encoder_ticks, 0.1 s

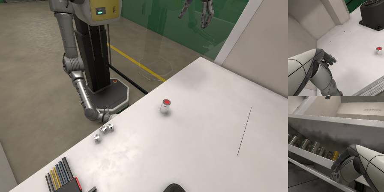R joints 16 13 13 54 120 -49 -104, 678 -249 658, 65 53 -55, 57 13 81, 8, tips 17 39 134, 24 62 136, 6 63 136, -12 66 132. L joints 105 49 -80 105 75 -79 81, 691 54 1210, 0 0 -100, -100 0 0, 104, tips 9 10 133, 25 -112 135, 6 -113 135, -11 -113 131. Torso joints 730. Camera 962 -581 1378, -40 56 -72, 73 68 12
2225,2197,2202,2666,3415,1489,865,8,17,39,134,24,62,136,6,63,136,-12,66,132,3240,2609,1136,3238,2897,1147,2965,104,9,10,133,25,-112,135,6,-113,135,-11,-113,131,730

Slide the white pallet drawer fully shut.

2251,2198,2208,2629,3411,1483,856,8,17,39,134,24,62,136,6,63,136,-13,74,134,3240,2609,1136,3239,2898,1147,2965,104,9,10,133,25,-112,135,6,-113,135,-11,-113,131,730
